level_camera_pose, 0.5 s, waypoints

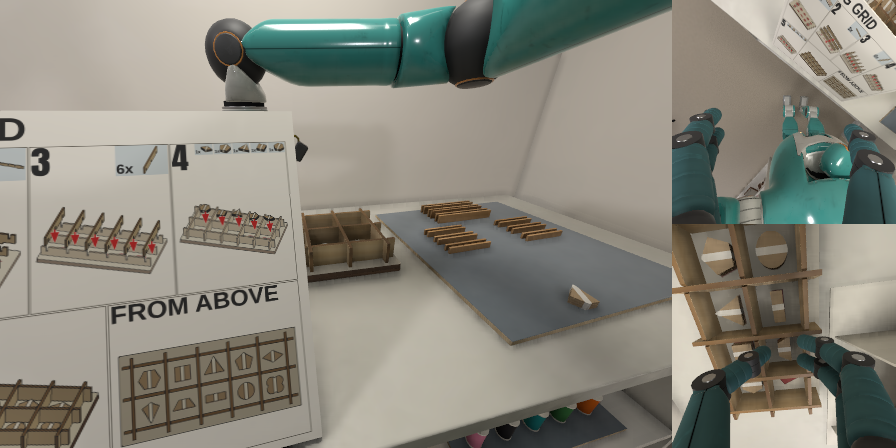R -125 168 364, 0 100 0, 14 0 -99, 27, tips 0 -23 146, 12 22 147, -12 22 147. L -273 -191 -41, 0 100 0, 70 0 72, 126, tips 0 75 145, 12 -74 147, -12 -74 147. Base. Head -46 25. Camera 263, 0 42 91, 100 0 0
R469542341500600500514500401027t500500500i500500500m500500500 L432452240500600500570500572126t500500500i500500500m500500500 B500500500 E500500

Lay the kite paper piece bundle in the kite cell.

R510542345500600500466500406030t500498500i500501500m500502499
